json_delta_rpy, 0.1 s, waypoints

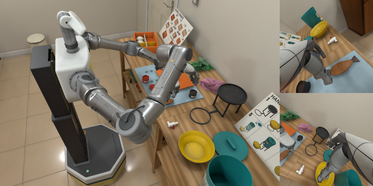R 553 -333 1240, 0 0 -100, 100 0 0, 104, tips 9 -10 133, 25 112 135, 7 113 135, -11 113 131. L 606 -140 947, 0 1 -100, -5 100 1, 28, tips 15 -20 122, 16 -82 124, 7 -47 80, -11 -44 72. Base. Camera 144 -972 1919, 20 66 -72, 96 -28 0

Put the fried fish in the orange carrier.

{"right": {"position": {"x": 0.1, "y": 1.3, "z": 0.3}, "rotation": {"roll": 0.0, "pitch": -0.1, "yaw": 0.0}}, "left": {"position": {"x": 0.7, "y": -0.1, "z": -16.1}, "rotation": {"roll": -0.2, "pitch": -0.3, "yaw": 0.0}, "thumb": {"thumb_x": -0.3, "thumb_y": 0.1, "thumb_z": 0.0}, "index": {"index_x": 0.3, "index_y": 0.6, "index_z": 0.3}, "middle": {"middle_x": 0.1, "middle_y": 0.0, "middle_z": 0.2}, "ring": {"ring_x": 0.0, "ring_y": -0.1, "ring_z": 0.0}}}
